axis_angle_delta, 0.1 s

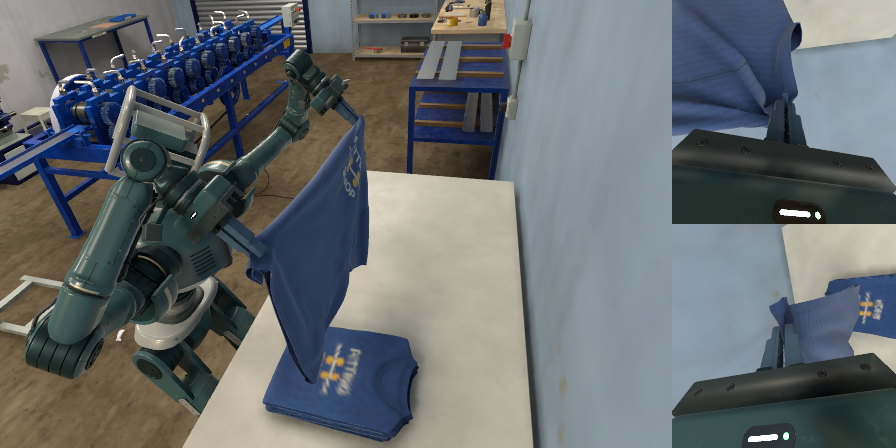R 424 -286 1393, 70 0 -71, -71 0 -70, 5. L 430 345 1352, 71 -1 -70, 24 94 24, 3. Base. Camera 720 -758 1817, -26 77 -58, 96 27 -7

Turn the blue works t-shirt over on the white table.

right position: -0.1 0.0 0.1; rotation: 0.13 -0.57 -0.81 0.1; gripper: 0.0
left position: -0.1 0.1 0.0; rotation: 0.03 -0.84 0.54 0.2; gripper: 0.0
base: -0.2 1.3 0.0
